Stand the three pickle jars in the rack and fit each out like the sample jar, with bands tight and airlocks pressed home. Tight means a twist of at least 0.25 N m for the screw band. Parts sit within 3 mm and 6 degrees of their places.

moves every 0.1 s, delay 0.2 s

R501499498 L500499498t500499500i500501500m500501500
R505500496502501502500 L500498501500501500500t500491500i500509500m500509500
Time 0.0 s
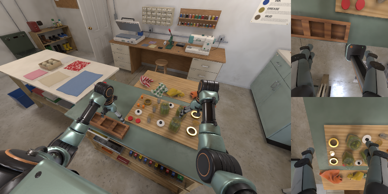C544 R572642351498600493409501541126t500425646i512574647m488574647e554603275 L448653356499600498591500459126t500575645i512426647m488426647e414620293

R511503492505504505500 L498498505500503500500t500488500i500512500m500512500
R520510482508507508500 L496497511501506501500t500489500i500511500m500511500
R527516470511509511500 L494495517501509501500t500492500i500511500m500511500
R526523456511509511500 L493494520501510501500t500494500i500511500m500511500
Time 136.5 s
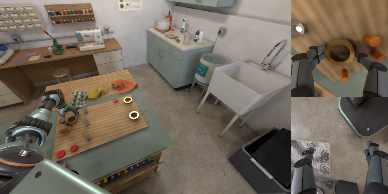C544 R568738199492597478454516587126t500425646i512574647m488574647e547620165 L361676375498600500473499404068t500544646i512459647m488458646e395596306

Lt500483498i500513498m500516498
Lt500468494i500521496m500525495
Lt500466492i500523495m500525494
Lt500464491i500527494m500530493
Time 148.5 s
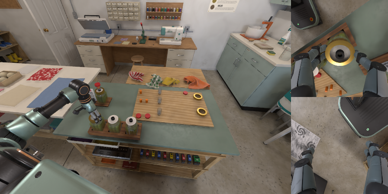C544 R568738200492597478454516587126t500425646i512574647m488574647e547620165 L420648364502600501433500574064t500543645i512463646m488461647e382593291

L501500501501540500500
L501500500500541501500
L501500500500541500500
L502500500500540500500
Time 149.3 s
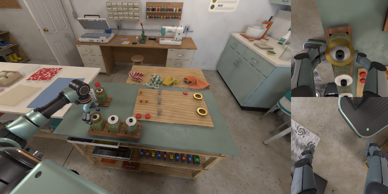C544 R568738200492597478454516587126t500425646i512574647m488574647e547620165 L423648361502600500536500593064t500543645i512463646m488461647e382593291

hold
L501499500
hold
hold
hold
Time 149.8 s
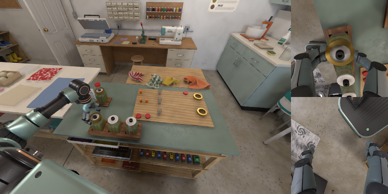C544 R568738200492597478454516587126t500425646i512574647m488574647e547620165 L423648361502600499539500592064t500543645i512463646m488461647e382593291

L501499499
hold
hold
hold
Lt500474495i500520496m500523496
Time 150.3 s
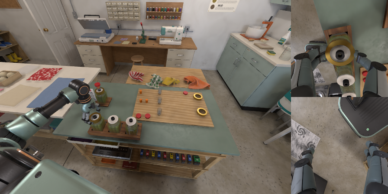C544 R568738200492597478454516587126t500425646i512574647m488574647e547620165 L423648361502600500539500592068t500546645i512461647m488460647e382592290

Lt500489499i500509499m500510499
Lt500501500i500499500m500499500
Lt500502500i500498500m500498500
Lt500502500i500497500m500497500
Lt500503500i500496500m500496500
Lt500507500i500490500m500492500
Lt500505500
Lt500501500i500495500m500496500
hold
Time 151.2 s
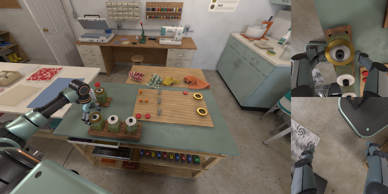C544 R568738200492597478454516587126t500425646i512574647m488574647e547620165 L423648361502600500539500592082t500552645i512453647m488452647e381592290

L500499500500499500500
L501499499500483500500
L502500499500462500500
L502500499500451500500
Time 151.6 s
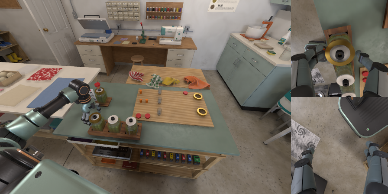C544 R568738200492597478454516587126t500425646i512574647m488574647e547620165 L423648361502600500535500594082t500551645i512451647m488451647e382593290

L501499499500448500500
L500499499500447500500
L501499499500446500500
L501499499500447500500
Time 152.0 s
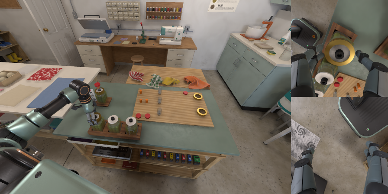C544 R568738200492597478454516587126t500425646i512574647m488574647e547620165 L421648364502600501457500590082t500551645i512451647m488451647e382593290

L501499499500448500500
L500499499500447500500
L500499499500447500500
L500499500500447500500
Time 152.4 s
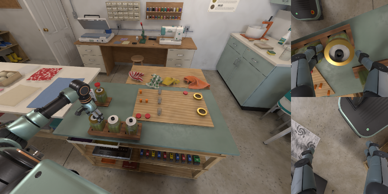C544 R568738200492597478454516587126t500425646i512574647m488574647e547620165 L418649364501600502406500535082t500551645i512451647m488451647e382593290

L501499499500448500500
L501499499500448500500
L501499499500446500500
L501499499500447500500
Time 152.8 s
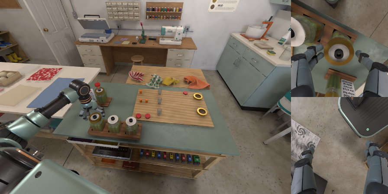C544 R568738199492597478454516587126t500425646i512574647m488574647e547620165 L416649362499600502409500459082t500551645i512451647m488451647e382593290

L501499499500448500500
L501499499500447500500
L500499499500447500500
L500499499500447500500
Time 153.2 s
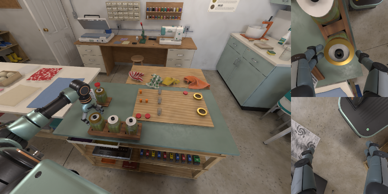C544 R568738200492597478454516587126t500425646i512574647m488574647e547620165 L415649359498600500463500407082t500551645i512451647m488451647e382594290

L501499499501448500500
L501499499501448500500
L500499499500447500500
L500499499500448500500
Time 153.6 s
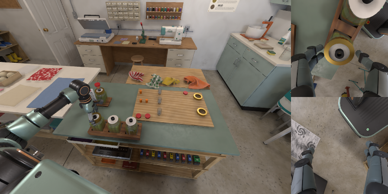C544 R568738199492597478454516587126t500425646i512574647m488574647e547620165 L417649357498600499539500408082t500551645i512451647m488451647e382593290

L501499499500447500500
L501499499500447500500
L501499499500449500500
L501499499500465500500
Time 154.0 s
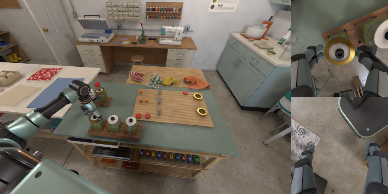C544 R568738199492597478454516587126t500425646i512574647m488574647e547620165 L420649356499600498592500461082t500551645i512451647m488451647e382593290

L501499499500485500500
hold
hold
L501497499t500495500i500502500m500502500
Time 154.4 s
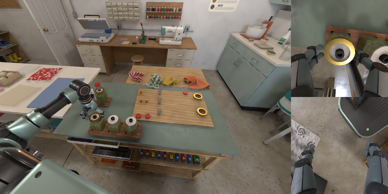C544 R568738200492597478454516587126t500425646i512574647m488574647e547620165 L422649356500600498600500492082t500551645i512451647m488451647e382593290

L501496499t500487500i500511500m500511500
Li500512500m500512500
Lt500498500i500502500m500501500
Lt500488499i500507500m500506500
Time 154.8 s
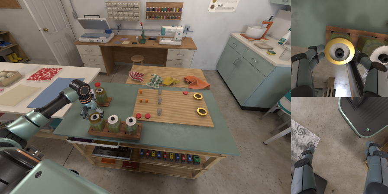C544 R568738200492597478454516587126t500425646i512574647m488574647e547620165 L422648356500600498600500492069t500544645i512457647m488457647e382593290

Lt500474495i500517498m500517498
Lt500467492i500524496m500524496
Li500524496
L500499500500503500500t500464490i500530494m500528494
L500499500500516500500
L500500500500530500500
L500501500500538500500t500465490i500529494
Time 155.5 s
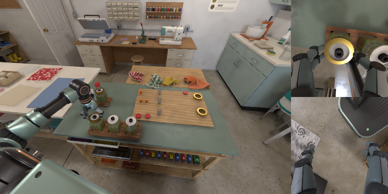C544 R568738200492597478454516587126t500425646i512574647m488574647e547620165 L422648356500600498600500490065t500541645i512458647m488459647e382593291

L500501500500541500500
L500501500500540500500
L501501500500540499500
L501501500500540499500t500466491i500528495m500526495
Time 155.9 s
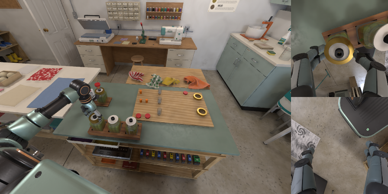C544 R568738200492597478454516587126t500425646i512574647m488574647e547620165 L420648356499600498583500444065t500541645i512459647m488459647e382594291

L501501500500541500500
L501501500500541500500
L502501500500541500500
L502500500499540499500
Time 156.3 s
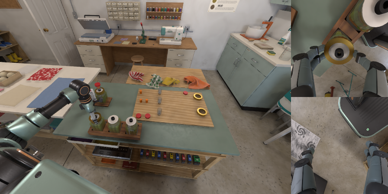C544 R568738200492597478454516587126t500425646i512574647m488574647e547620165 L417648357498600500532500405065t500541645i512459647m488459647e382593291

L502500499499540499500
L502501499500540500500
L502501499500540500500
L502500499499541500500
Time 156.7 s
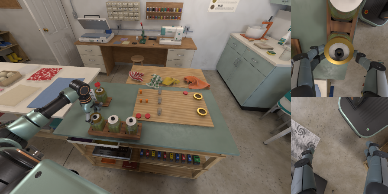C544 R568738200492597478454516587126t500425646i512574647m488574647e548620165 L416649359498600500475500403065t500541645i512459647m488459647e382593290

L502500498499541500500
L502501498500541500500
L502501498500540500500
L502500498499540500500
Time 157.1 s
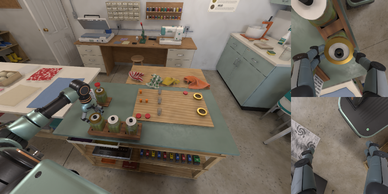C544 R568738199492597478454516587126t500425646i512574647m488574647e547620165 L415649361498600502426500433065t500541645i512459647m488459647e382593290

L502500497499540500500
L502501497500540500500
L502501497500540500500
L501500497499540500500
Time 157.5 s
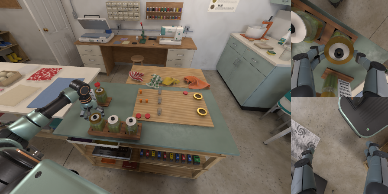C544 R568738199492597478454516587126t500425646i512574647m488574647e547620165 L417649364500600502401500484065t500541645i512459647m488459647e382593290

L501501497499539500500
L501501498500536500500
L501500498500529500500
L501501497500522501500
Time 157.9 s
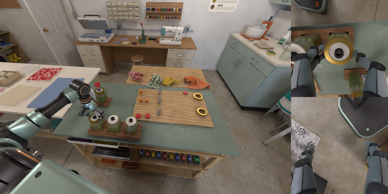C544 R568738199492597478454516587126t500425646i512574647m488574647e547620165 L418649365501600502406500534065t500541645i512459647m488459647e382594290

L501501497500516501500
L500500497500514500500
L500501498500513500500
L500501498500513500500
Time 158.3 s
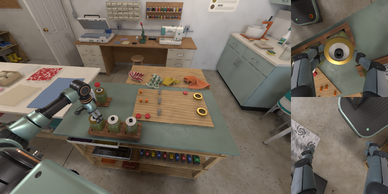C544 R568738199492597478454516587126t500425646i512574647m488574647e547620165 L420649365501600502424499565065t500541645i512459647m488459647e382594290

L500501498499514500500
L500501498499514500500
L500500498500513500500
L500500497500513500500
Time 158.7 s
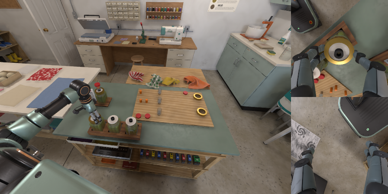C544 R568738199492597478454516587126t500425646i512574647m488574647e547620165 L421649365502600501439500579065t500541645i512459647m488459647e383595291

L500501497500514501500
L500501497500514501500
L499501497500514500500
L499501498500514500500
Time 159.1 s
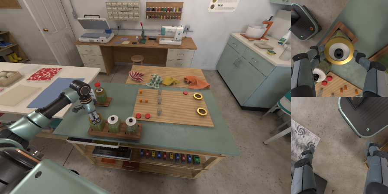C544 R568738199492597478454516587126t500425646i512574647m488574647e547620165 L422649364502600501453500588065t500541645i512459647m488459647e383595290

L499501498500512500500
L500499499500496500500
hold
hold
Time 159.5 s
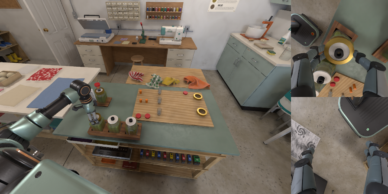C544 R568738199492597478454516587126t500425646i512574647m488574647e547620165 L422649364502600501468500595064t500541645i512459647m488460647e383595290

hold
hold
Lt500479496i500517498m500515498
Lt500496500i500503500m500503500
Lt500501500i500499500m500499500
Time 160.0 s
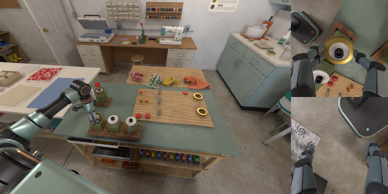C544 R568738199492597478454516587126t500425646i512574647m488574647e547620165 L422649364502600501462500593065t500541645i512458647m488459647e383595291

Lt500502500i500498500m500498500
Lt500503500i500497500m500497500
L500499499t500506500i500494500m500494500
Lt500508500i500492500m500492500
Lt500506500i500495500m500494500
Lt500503500
hold
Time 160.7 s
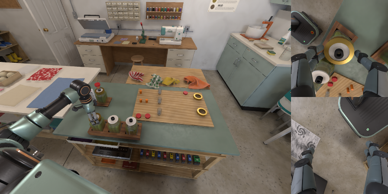C544 R568738199492597478454516587126t500425646i512574647m488574647e547620165 L422649364502600501462500593080t500549645i512451647m488453647e383594290

L501492499
L501476499
L500468500500495500500
L498479501500486500500
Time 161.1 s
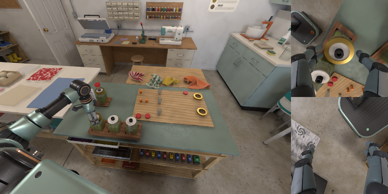C544 R568738199492597478454516587126t500425646i512574647m488574647e547620165 L422647364502600501463500593085t500552645i512450647m488450647e381591291

L496492502500480500500
L496499502500481500500
L498501501500486500500
hold
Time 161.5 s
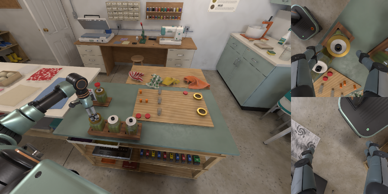C544 R568738200492597478454516587126t500425646i512574647m488574647e547620165 L420640365501600501444500583085t500552645i512450647m488450647e380587293

L500499499
hold
hold
B501499499
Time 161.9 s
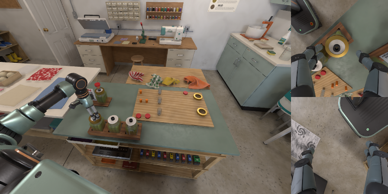C544 R568738199492597478454516587126t500425646i512574647m488574647e547620165 L419640366501600501437500578085t500552645i512450647m488450647e380587292

B505495494
B512489485
B520481476
L506499502500500501500 B527474469
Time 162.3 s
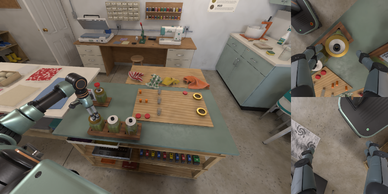C543 R569738200492597478454516587126t500425646i512574647m488574647e549620165 L420640366502600502437500578085t500552645i512450647m488450647e383587295

B533468462
B538464455
B543459448
B546455444
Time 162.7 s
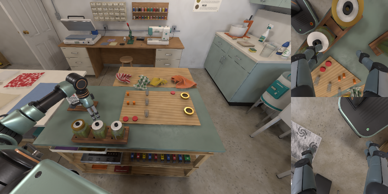C544 R569738199492597478454516587126t500425646i512574647m488574647e550620165 L420640366501600502437499578085t500552645i512450647m488450647e385588296

B547452442
B549450440
B548451441
B548452441
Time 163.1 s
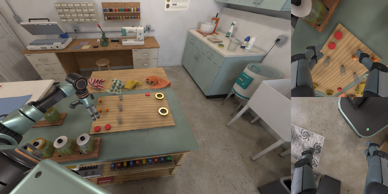C544 R569738199492597478454516587126t500425646i512574647m488574647e549620164 L420640366501600502437500578085t500552645i512450647m488450647e381588292

B547453442
B544457446
B540460451
B536465456
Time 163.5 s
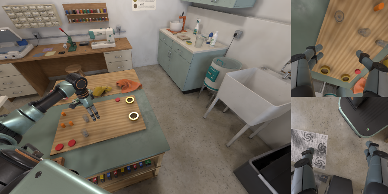C544 R568738199492597478454516587126t500425646i512574647m488574647e549620164 L419640365501600501437499578085t500552645i512450647m488450647e384587295

B530471464
B524478472
B517484480
B509492489
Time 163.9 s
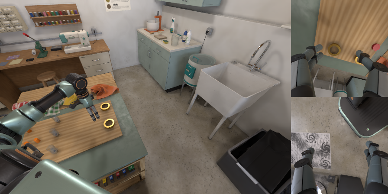C544 R567738199491597478454516587126t500425646i512574647m488574647e547620164 L419640365501600501437499578085t500552645i512450647m488450647e380587293

hold
hold
hold
hold
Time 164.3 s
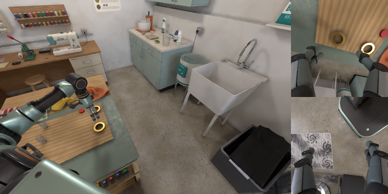C544 R567738199492597478454516587126t500425646i512574647m488574647e546620164 L419640365501600502437499578085t500552645i512450647m488450647e379587292

hold
hold
hold
hold
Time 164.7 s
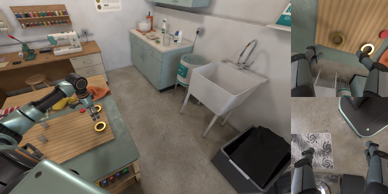C544 R568738199492597478454516587126t500425646i512574647m488574647e547620165 L419640366501600502437499578085t500552645i512450647m488450647e380588293

hold
L502517498
L504536497
L505549496
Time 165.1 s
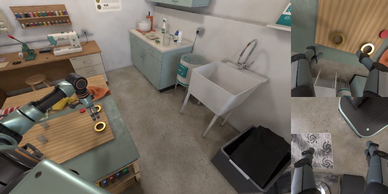C544 R568738200492597478454516587126t500425646i512574647m488574647e547620165 L420640366501600502437499578085t500552645i512450647m488450647e380588293

L504553496
L503552497
L502547498
L502536499
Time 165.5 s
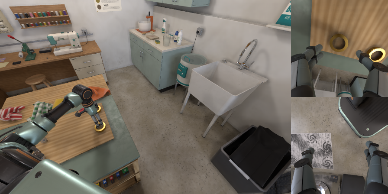C544 R568738199492597478454516587126t500425646i512574647m488574647e547620165 L421659365501600501437500578085t500552645i512449647m488450647e387602288

L502522499
L501510499
L501503499
hold
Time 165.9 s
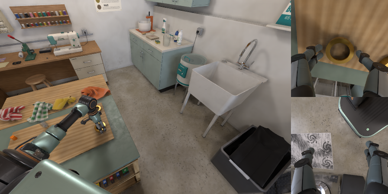C544 R568738199492597478454516587126t500425646i512574647m488574647e547620165 L421676364501600501437500578085t500552645i512449647m488450647e395612285

hold
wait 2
Lt500490500i500508500m500508500
Lt500486500i500511500m500512500
Li500511500m500512500
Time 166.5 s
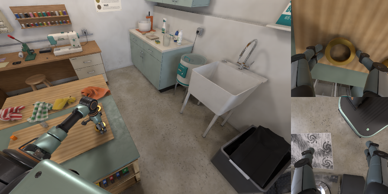C544 R568738200492597478454516587126t500425646i512574647m488574647e547620165 L422676364501600502437499578085t500552645i512449647m488450647e395612285

Li500505500m500505500
Lt500499500m500504500
Lt500486498i500514498m500514498
Lt500472494i500524496m500524496
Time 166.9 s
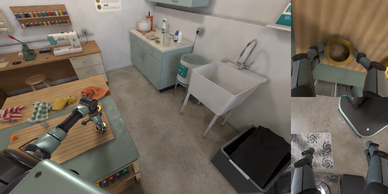C544 R568738200492597478454516587126t500425646i512574647m488574647e547620165 L422676364501600502437499578068t500543646i512457647m488458647e395612285

Lt500468492i500525495m500525495
Lt500464490i500529494m500529494
Lt500465490
Lt500466491
Lt500467491i500528494m500528494
Lt500468492
L500493499500498500500
L499482500500495500500t500469493i500527495m500527495
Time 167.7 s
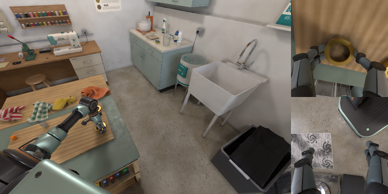C544 R568738200492597478454516587126t500425646i512574647m488574647e547620165 L422676364501600502437499578065t500542645i512459646m488460647e395612285

L497478501500488500500
L494483502500477500500
L491489502500467499500
L488490502500460500500
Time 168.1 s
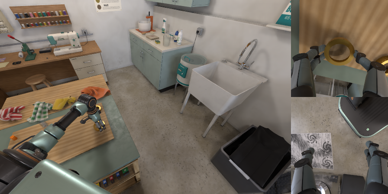C544 R568738200492597478454516587126t500425646i512574647m488574647e547620165 L420670365501600502428499569065t500542645i512459647m488460647e391608287

L486489502500455500500
L486488502500450500500
L487488502500449500500
L488488503500449500500
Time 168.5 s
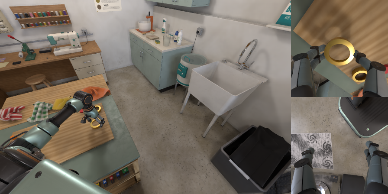C544 R568738199492597478454516587126t500425646i512574647m488574647e547620165 L413666366500600502403499524065t500542645i512459647m488460647e388604287

L488488503500449500500
L487488503500450500500
L486488503500449500500
L486488504500448501500
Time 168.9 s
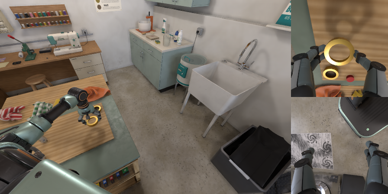C544 R568738199492597478454516587126t500425646i512574647m488574647e547620165 L405661365499600501417500444065t500542645i512459647m488460647e383596289

L487488504500449501500
L487487504500449500500
L487487504501448500500
L488487503501449500500
